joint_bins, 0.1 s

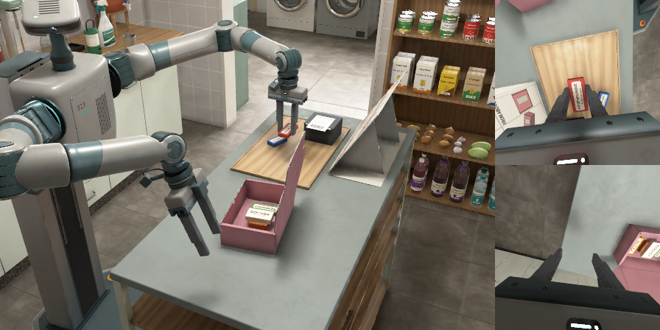R joints 121 54 -119 114 -93 68 -122, 629 -312 181, 35 0 -94, -2 100 0, 75. L joints 100 53 -99 91 -84 89 -62, 642 381 133, 0 1 -100, -98 18 0, 39. Torso joints 713. Base. Camera 1034 -1204 992, -28 81 -52, 95 31 -1

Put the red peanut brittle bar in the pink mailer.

128 128 128 128 128 128 128 150 126 119 131 132 128 128 112 58 128 128 128 128
